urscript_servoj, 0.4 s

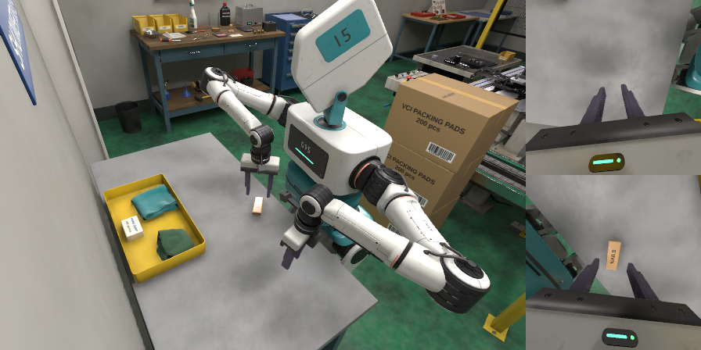R joints 115 28 -103 136 -72 78 47, 250 -105 909, -5 -8 -100, 82 -57 1, 66. L joints 105 68 -92 138 -78 86 1, 314 214 933, 5 -13 -99, -93 -36 0, 38. Torso joints 306. Base. Camera 662 598 1636, -41 -67 -62, -88 48 6
servoj([1.9998, 0.4960, -1.8005, 2.3727, -1.2504, 1.3604, 0.8234]) # right
rq_move(123) # right
servoj([1.8404, 1.1874, -1.6143, 2.4023, -1.3527, 1.4984, 0.0216]) # left
rq_move(180) # left
set_torso([0.306])
set_base([0.000, 0.000, 0.0000])

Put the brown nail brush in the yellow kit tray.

servoj([1.9378, 0.4620, -1.8926, 2.3873, -1.3786, 1.2870, 0.8602]) # right
servoj([1.8394, 1.1882, -1.6152, 2.4031, -1.3544, 1.4972, 0.0215]) # left
set_base([0.000, 0.000, -0.0003])
